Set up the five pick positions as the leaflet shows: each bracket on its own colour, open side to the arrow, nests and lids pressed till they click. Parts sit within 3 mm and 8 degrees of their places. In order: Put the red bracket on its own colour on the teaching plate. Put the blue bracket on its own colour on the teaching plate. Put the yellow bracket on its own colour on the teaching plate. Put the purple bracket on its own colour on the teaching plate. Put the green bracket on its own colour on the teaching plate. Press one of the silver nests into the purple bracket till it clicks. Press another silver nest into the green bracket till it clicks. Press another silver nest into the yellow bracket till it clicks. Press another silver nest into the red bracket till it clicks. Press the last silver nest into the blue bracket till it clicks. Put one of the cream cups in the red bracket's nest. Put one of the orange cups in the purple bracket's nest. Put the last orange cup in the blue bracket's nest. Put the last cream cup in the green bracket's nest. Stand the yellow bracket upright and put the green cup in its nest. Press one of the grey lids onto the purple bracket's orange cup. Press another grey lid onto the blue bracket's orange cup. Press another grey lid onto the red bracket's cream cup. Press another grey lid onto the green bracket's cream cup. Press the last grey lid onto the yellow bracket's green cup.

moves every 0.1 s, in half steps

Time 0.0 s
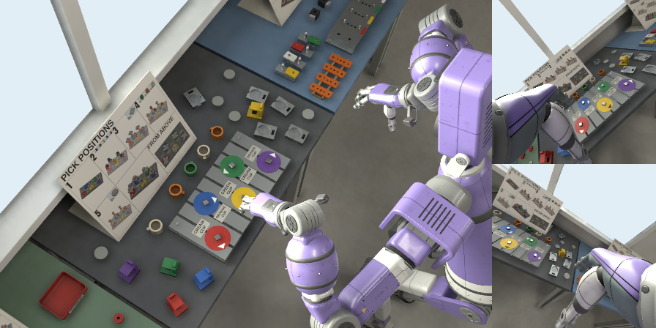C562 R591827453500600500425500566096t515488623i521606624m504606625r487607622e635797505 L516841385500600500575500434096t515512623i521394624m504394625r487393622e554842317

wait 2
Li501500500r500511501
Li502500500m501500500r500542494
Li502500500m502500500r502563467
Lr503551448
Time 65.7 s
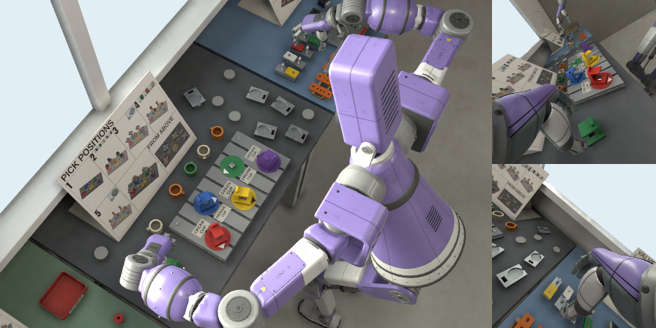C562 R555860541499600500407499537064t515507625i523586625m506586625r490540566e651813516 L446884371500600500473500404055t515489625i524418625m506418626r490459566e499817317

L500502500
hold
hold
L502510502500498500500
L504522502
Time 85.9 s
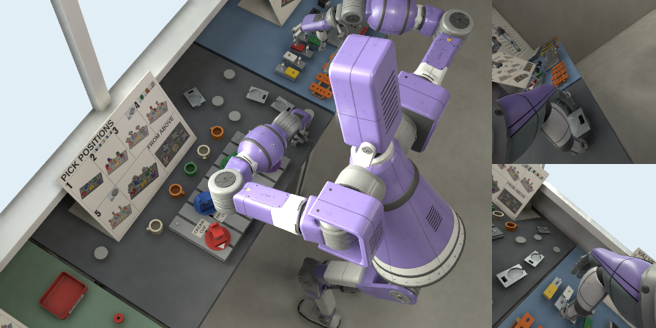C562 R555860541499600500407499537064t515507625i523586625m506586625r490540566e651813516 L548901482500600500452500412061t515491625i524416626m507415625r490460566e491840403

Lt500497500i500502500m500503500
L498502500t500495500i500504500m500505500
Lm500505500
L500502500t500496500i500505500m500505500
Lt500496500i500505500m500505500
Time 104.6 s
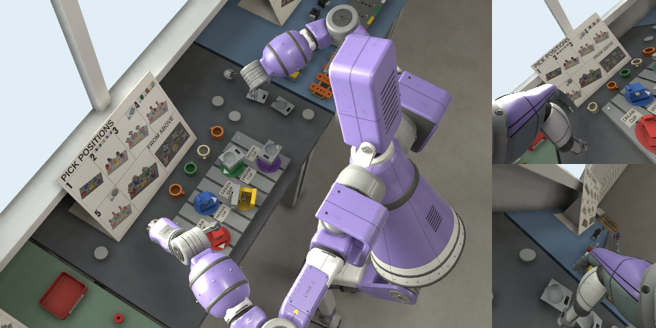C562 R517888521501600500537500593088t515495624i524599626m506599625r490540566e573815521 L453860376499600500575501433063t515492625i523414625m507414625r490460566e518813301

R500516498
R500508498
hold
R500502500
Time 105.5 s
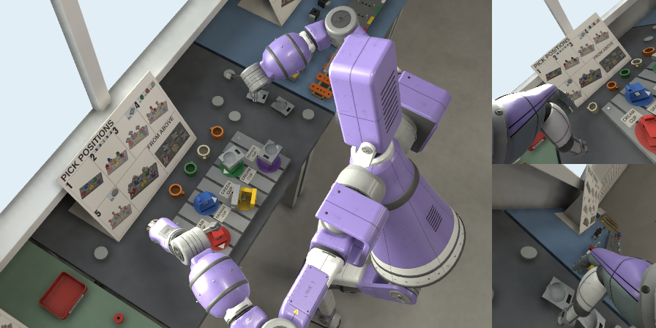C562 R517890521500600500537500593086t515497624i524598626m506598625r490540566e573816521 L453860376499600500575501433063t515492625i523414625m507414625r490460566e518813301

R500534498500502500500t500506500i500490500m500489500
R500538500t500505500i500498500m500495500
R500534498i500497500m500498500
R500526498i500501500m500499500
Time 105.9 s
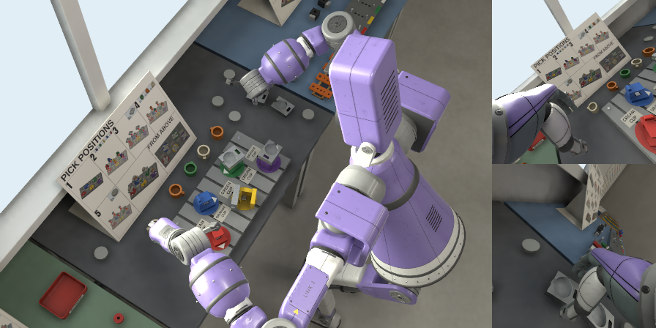C562 R517898520501600500538500593065t515507624i524588626m506586625r490540566e571821520 L453860376499600500575501433063t515492625i523414625m507414625r490460566e518813301

R502518500t500513500i500494500m500493499r500500498
R502510500t500501500i500498500m500499500r499500500
R500504500t500508500i500497500m500497500r500500499
Rt500494499i500501499m500503500r500500501
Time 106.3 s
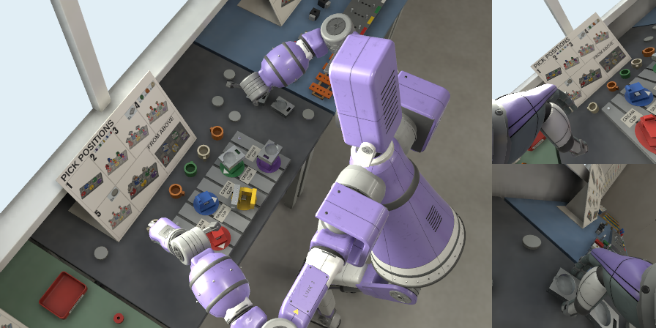C562 R517901520500600500538500593056t515513625i524585626m506583625r490540565e571822520 L453860376499600500575501433063t515492625i523414625m507414625r490460566e518813301

Rt500495500
Rt500494500
Rt500504500i500497500m500497500
R500502500i500494500m500495500
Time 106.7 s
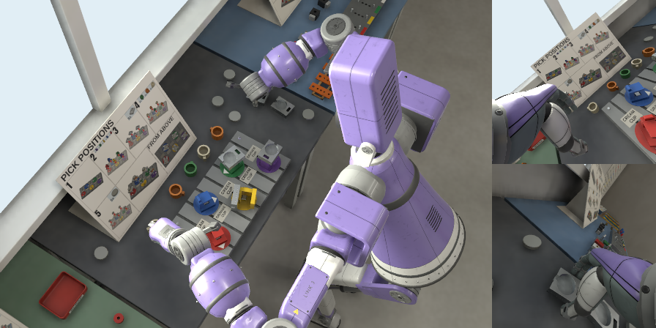C562 R517901520500600500538500593060t515510624i524585625m506584625r490540566e571822520 L453860376499600500575501433063t515492625i523414625m507414625r490460566e518813301

R498504500
Rt500504500i500495500m500495500
Rt500504500i500495500m500495500
Rm500495500
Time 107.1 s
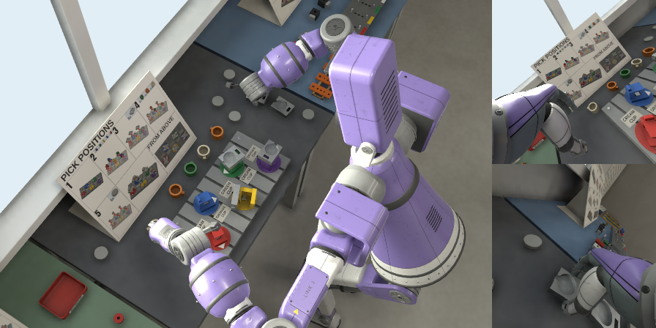C562 R516901520500600500538500593048t515515624i524578625m506578625r490540566e571823519 L453860376499600500575501433063t515492625i523414625m507414625r490460566e518813301

Rt500505500i500498500m500498500
Rt501519497i499493499m500493498r500500498
Rt502531492i499487498m500487496r500500497
Rt503534490i499484497m499484495
Rt503534490i499481497m499482495r500500497
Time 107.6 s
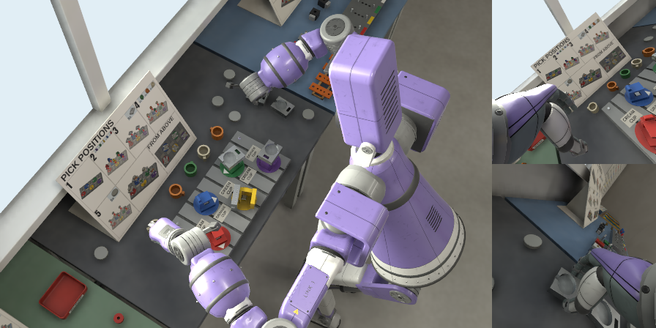C562 R516901520500600500538500593044t515518624i524577625m506577625r490540563e571823519 L453860376499600500575501433063t515492625i523414625m507414625r490460566e518813301

Ri498481496r500500497
hold
R500498500r500500497
R502488500e500486502
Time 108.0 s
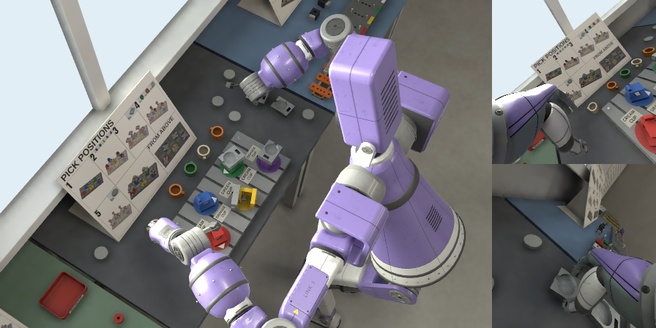C562 R517901520501600500538500593044t515518624i523577625m506576625r490540559e571823520 L453860376499600500575501433063t515492625i523414625m507414625r490460566e518813301

R502472502r500501497
R500452502
R500436500
R500420500r500501499
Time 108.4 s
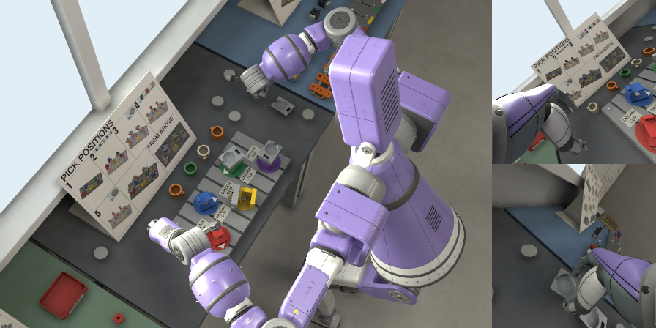C562 R517890520500600500538500593044t515518624i523577625m506576625r490541557e572817521 L453860376499600500575501433063t515492625i523414625m507414625r490460566e518813301

R498412496500498500500e514454507
R495412478500488500500e508450502
R490424453500476500500r500501499e502454498
R482448427500460500500
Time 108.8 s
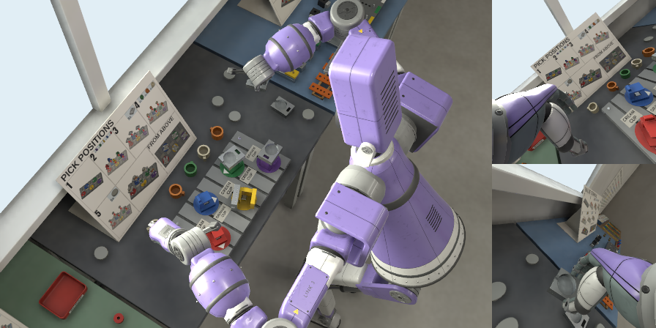C562 R515872513499600500526500597044t516518624i523577625m506576625r490542556e574808521 L453860376499600500575501433063t515492625i523414625m507414625r490460566e518813301

R475476407500448498500
R471494396500444498500
R467500394498442500500e457492474
R468504392498440500500e457488472
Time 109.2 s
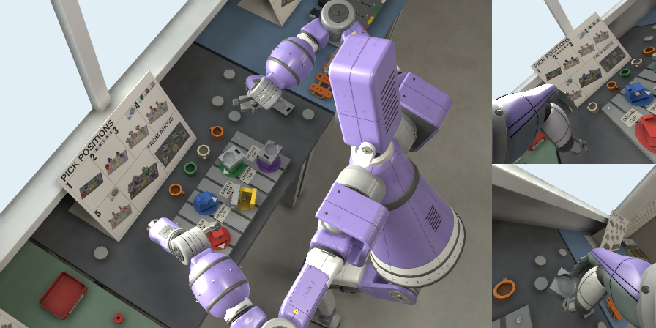C562 R509871491500600500484500599044t516518624i523576625m506576625r490543556e567805517 L453860376500600500575501433063t515492625i523414625m507414625r490460566e518813301

R471502394500442500500
R472500392500440500500
R471502394498442500500
R471498396498442500500e462494468
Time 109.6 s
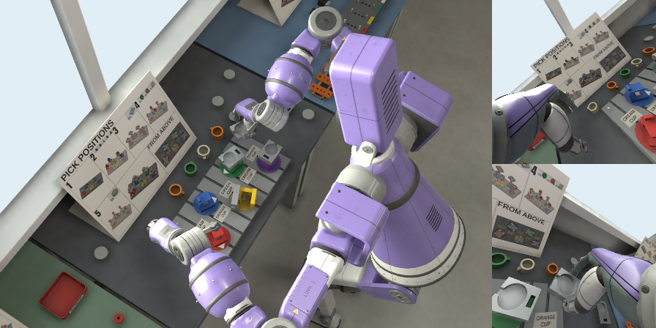C562 R502871469501600501443500582044t516518624i523576625m506576625r490543556e557804510 L453860376499600500575501433063t515492625i523414625m507414625r490460566e518812301

R471498394498442500500e460492462
R473500394498442500500t502534490e462492460
R471500396498442502500
R471504398500442502500
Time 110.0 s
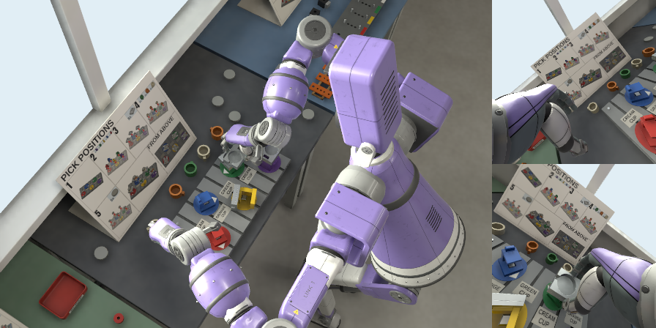C562 R497872446500600501414500550044t515518624i523576625m506576625r490543556e548803501 L453860376499600500575501433063t515492625i523414625m507414625r490460566e518813301

R469500394498442502500e466506458
R470500390498440500500e466500452
R468502392498442500500e467504448
R468502390498440500500e469506448
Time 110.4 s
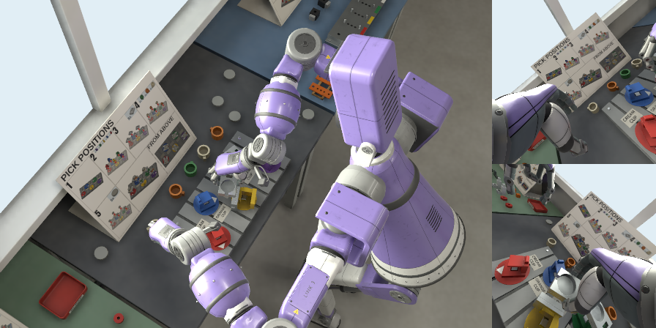C562 R490872423501600501400501509044t515518624i523576625m506576625r490543556e541804491 L453860376499600500575501433063t515492625i523414625m507414625r490460566e518813301

R471504394498442500500e471516448
R472502392498440502500e472544453
R471504398498444502500e476568455
R475508413498452502500e482576459
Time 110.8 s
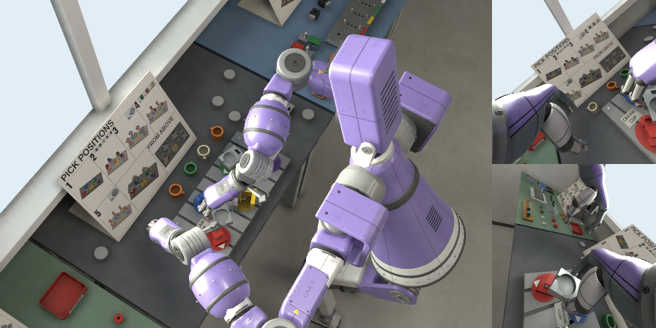C562 R484873400500600501406501467044t515518624i523576625m506576625r490543556e535812480 L453860376499600500575501433063t515492625i523414625m507414625r490460566e518813301

R479514433498464502500e488570461
R488520461498478500500e495556476
R495520484e501540488
R498516496500498500500e502530496
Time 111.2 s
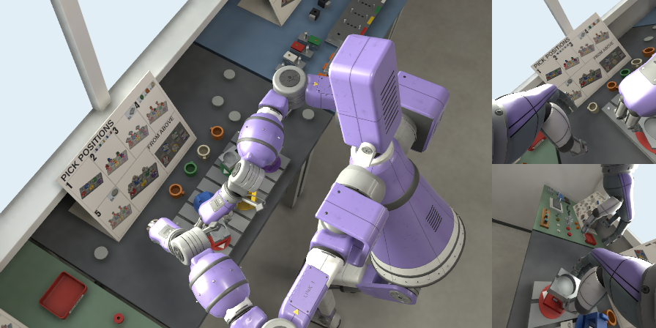C562 R482877393500600500411500454044t515518624i523576625m506576625r490543556e533823474 L453860376499600500575501433063t515492625i523414625m507414625r490460566e518813301

Re502522498
hold
R500500502
hold
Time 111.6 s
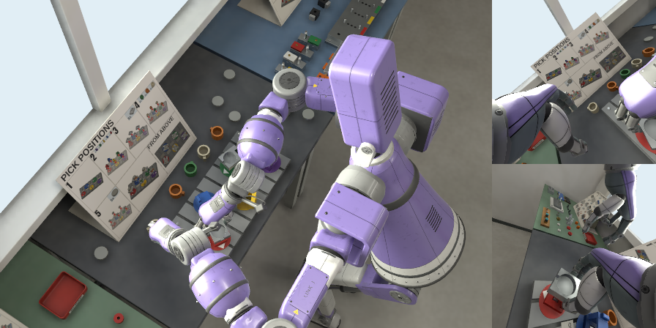C562 R482877393500600500411501454044t515518624i523576625m506576625r490543556e533826474 L453860376499600500575501433063t515492625i523414625m507414625r490460566e518813301

hold
hold
R500500502498498502500
R500502504
R500506502
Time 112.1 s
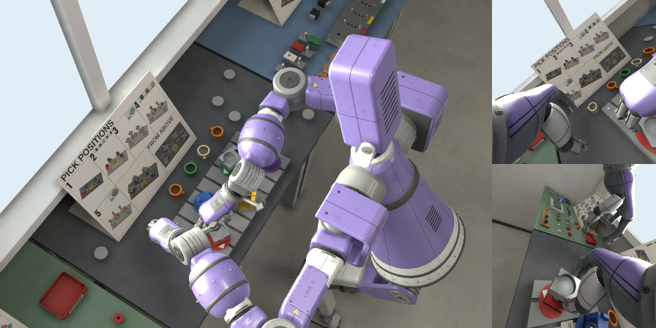C562 R482878393499600499412499453044t515518624i523576625m506576625r490543556e534827475 L453860376499600500575501433063t515492625i523414625m507414625r490460566e518813301

R500508500500500502500
R500508500
R502508502e504518500
R502510502e506526500
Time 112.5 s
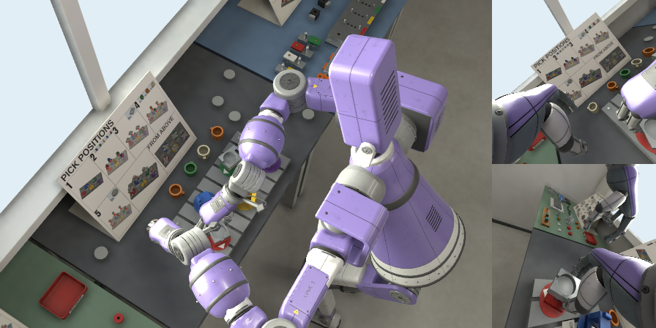C562 R482880393499600499412499453044t515518624i523576625m506576625r490543556e534829475 L453860376499600500575501433063t515492625i523414625m507414625r490460566e518813301

R500510502e506526500
R498510500
R500510500
R500510500
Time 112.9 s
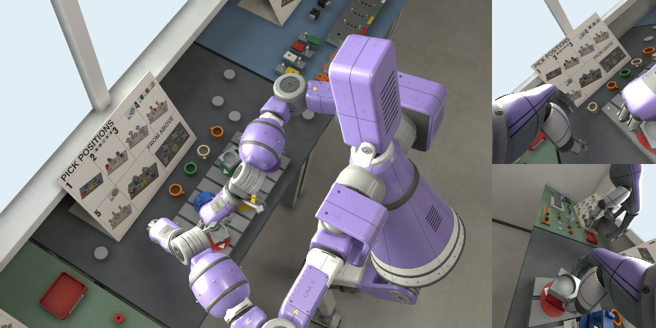C562 R482882393499600499412498453044t515518624i523576625m506576625r490543556e535833474 L453860376499600500575501433063t515492625i523414625m507414625r490460566e518813301

R500508500
hold
R500506500
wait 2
R500500500t500518497i499491499m500491498
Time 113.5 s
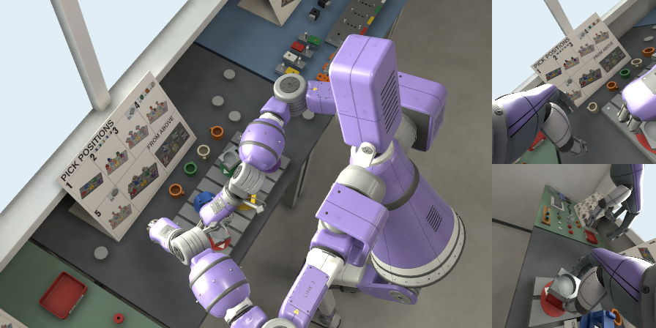C562 R482882393499600499412499453044t515518624i523576625m506576625r490543556e535833474 L453860376499600500575501433063t515492625i523414625m507414625r490460566e518813301

R500494500t500499500i500499500m500499500
R500494500i500501500m500501500
R500494500t500499500i500502500m500502500
R500494500t500499500i500502500m500502500
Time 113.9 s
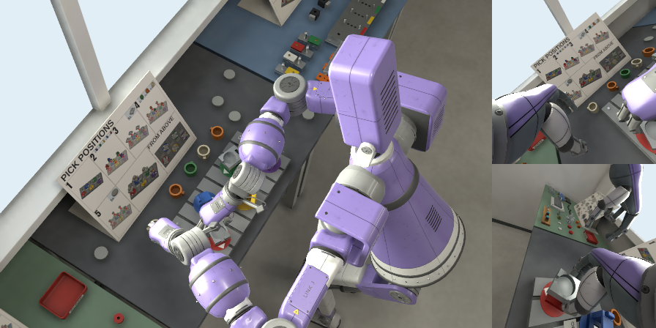C562 R482881393499600499412499453049t515515625i523578625m506578626r490543556e535833474 L453860376499600500575501433063t515492625i523414625m507414625r490460566e518813301

R500492502t500498500i500503500m500502500
R502484502t500492500i500508500m500508500r500499504
R504474506r500498506
R513466525500504500500t500495500i500504500m500505500r500497507
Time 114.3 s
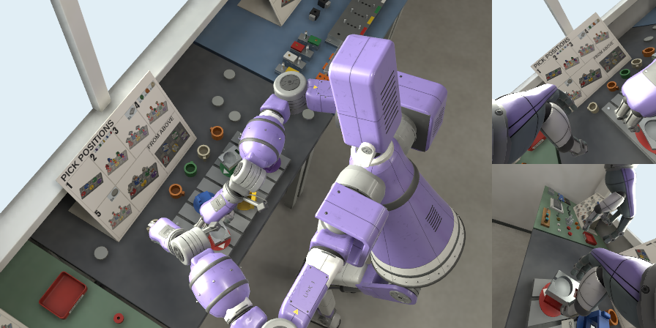C562 R482878394498600499412498453062t515508625i523585625m506585626r490542559e535831475 L453860376499600500575501433063t515492625i523414625m507414625r490460566e518813301

R524466547500508498500r500499505 L502500502500502500500
R538472576500514498500r500500504e528484574 L507502512500504500500
R547480599500518500500t500501500e541486588 L517502527500508500500
R552486609500518500500r500500502e555492595 L528504544500514500500
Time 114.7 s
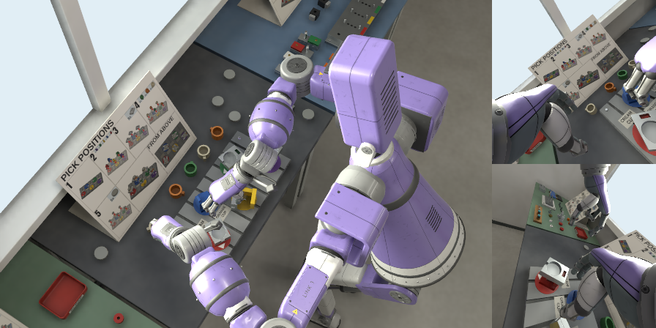C562 R490872409498600499408498462064t515507625i523586625m506586626r490540565e541828490 L454860378499600500572501431063t515492625i523414625m507414625r490460566e517813302

R556490611500518498500e565494594 L537506560500520500500
R554490611500518498500e574494588 L550508577500526500500
R554490613500518498500e584492586 L561510593500530500500
R554490613502520498500e588490579 L565510600500532500500
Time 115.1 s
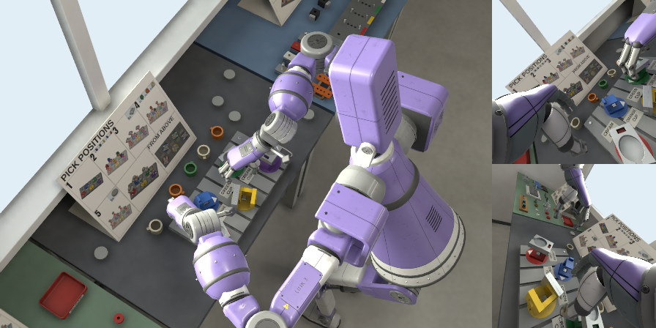C562 R501869433498600499403498474063t515508625i523586625m506586626r490540566e557827509 L465862394499600500559501419063t515492625i523414625m507414625r490460566e510814306

R552490611502520498500e594488571 L561510597500532498500
R554490613500520498500e609484568 L561510599500532498500
R554492611500518498500 L559510597500532500500
R556494613500518498500 L563510597500534500500
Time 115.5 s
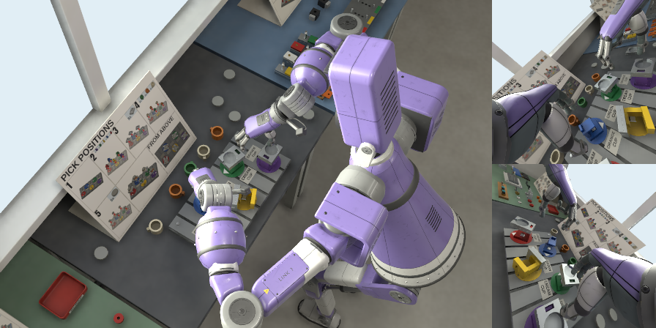C562 R513867456498600499401498488063t515508625i523586625m506586626r490540566e580824523 L478864415500600500538500408063t515492625i523414625m507414625r490460566e497816318

R558496611500518498500 L565510598500534500500
R558496611500520498500 L565510602500532500500
R556494609500518498500e632474511 L561510599500530500500e449508599
R556492609500518498500 L563512597502532500500e458506606
